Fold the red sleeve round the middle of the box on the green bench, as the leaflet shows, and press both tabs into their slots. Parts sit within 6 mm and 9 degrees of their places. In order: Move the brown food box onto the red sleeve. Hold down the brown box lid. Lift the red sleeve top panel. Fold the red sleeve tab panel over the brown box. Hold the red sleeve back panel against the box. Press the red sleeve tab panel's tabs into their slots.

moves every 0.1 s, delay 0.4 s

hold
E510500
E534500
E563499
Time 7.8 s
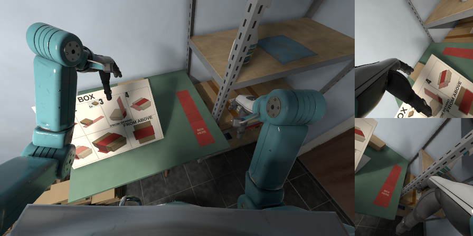C554 R551600319500600500502500600096t515488623i521606624m504606625e555609254 L445587349500600500498500400096t515512623i521394624m504394625e419591283 E501554

E582499
E580499
E557499
hold
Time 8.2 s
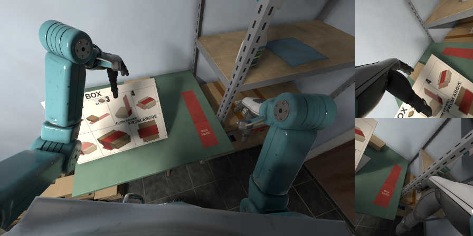C554 R557600315500600500510500599096t515488623i521606624m504606625e556609250 L454587353500600500490500401096t515512623i521394624m504394625e423591289 E506554

hold
hold
hold
hold
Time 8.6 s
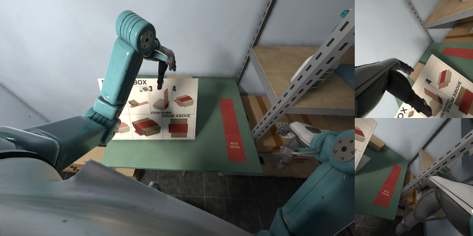C554 R580600294500600500540500592096t515488623i521606624m504606625e559609232 L494587362500600500460500409096t515512623i521394624m504394625e444591311 E524554

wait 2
B503499494
B508498481
B515496465
B521494451
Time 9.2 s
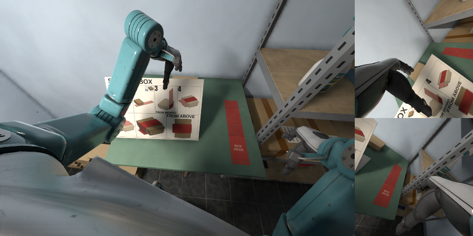C554 R581600292500600500543500591096t515488623i521606624m504606625e559610231 L497587362500600500457500410096t515512623i521394624m504394625e446591312 E525554

B526493441
B529492435
B530491432
B529491432
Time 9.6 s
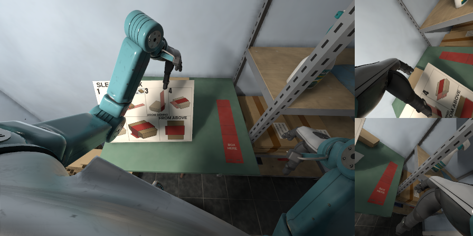C554 R582600292500600500543500591096t515488623i521606624m504606625e559610231 L497587362500600500457500410096t515512623i521394624m504394625e447591312 E525554

B527492437
B523493446
B518495457
B512497471
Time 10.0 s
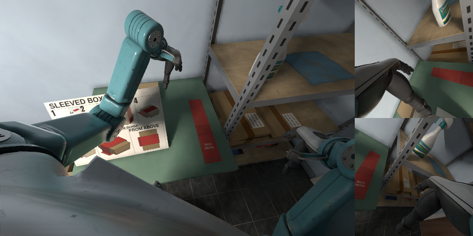C554 R582600292500600500543500591096t515488623i521606624m504606625e558609231 L497587362500600500457500410096t515512623i521394624m504394625e443591309 E525554

B506499487
hold
hold
hold
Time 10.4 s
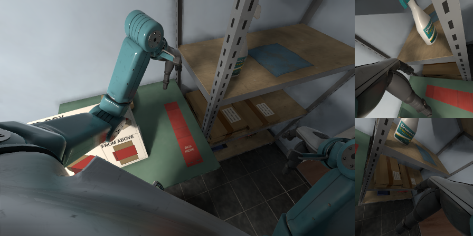C554 R581600292500600500542500591096t515488623i521606624m504606625e558609231 L497587362500600500457500410096t515512623i521394624m504394625e445591311 E525554

hold
hold
hold
hold
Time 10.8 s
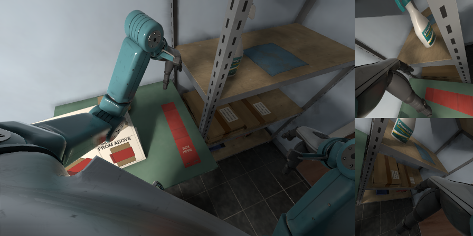C554 R582600292500600500543500591096t515488623i521606624m504606625e559610231 L497587362500600500457500410096t515512623i521394624m504394625e447591312 E525554

Le488494506
Le473485512
Le465478515
Le465474515
Le468472514
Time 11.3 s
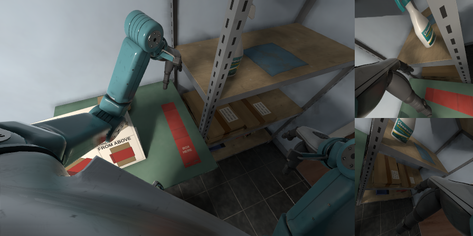C554 R581600292500600500543500591096t515488623i521606624m504606625e559610231 L497587362500600500457500410096t515512623i521394624m504394625e446591312 E525554

Le471470512
Le474468511
Le476467510
Le479467509
